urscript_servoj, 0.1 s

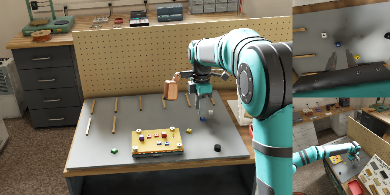R joints 21 20 91 0 69 -95, 786 -271 809, 0 1 -100, -96 28 0, 29. Base. Camera -30 287 1412, 81 -34 -49, -42 -91 -6
servoj([0.3593, 0.3406, 1.5860, 0.0077, 1.2113, -1.6524])
rq_move(188)
set_base([0.000, 0.000, 0.0000])

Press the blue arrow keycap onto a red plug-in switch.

servoj([0.3741, 0.3601, 1.5829, 0.0087, 1.1962, -1.6848])
